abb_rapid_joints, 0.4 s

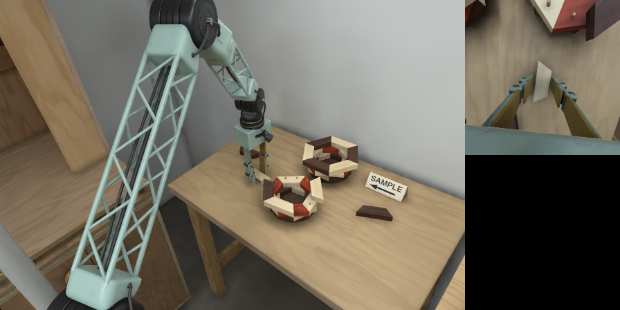R joints -21 48 97 0 35 116, 793 295 30, 0 0 -100, -100 9 0, 53. Torso joints 155. Base. Camera 44 -459 927, 52 62 -60, 70 -71 -13
MoveAbsJ [-21.1,47.8,97.1,0.1,35.2,116.4], vmax, fine, tool0;
g_MoveTo 52.6;
Set_torso [155.0];
Set_base [0.0,0.0,0.0];

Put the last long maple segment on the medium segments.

g_MoveTo 27.6;
